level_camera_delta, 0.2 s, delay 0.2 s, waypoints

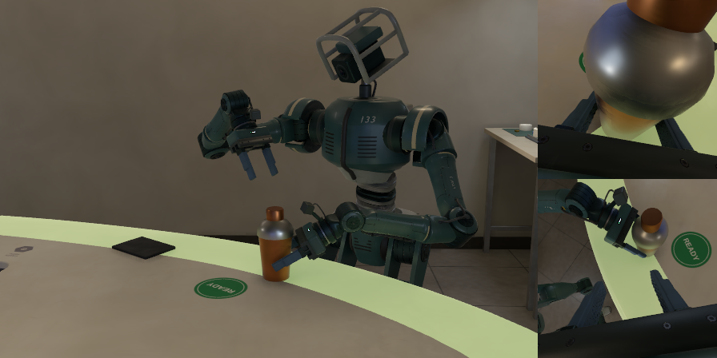R -22 361 1604, 35 84 -42, -77 0 -64, 64. L 9 550 1466, -87 49 -6, -7 0 100, 72. Base. Camera 1516, 0 23 97, 100 2 0

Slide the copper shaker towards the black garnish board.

R500500499500502500500 L440500470500500499490 B499500500
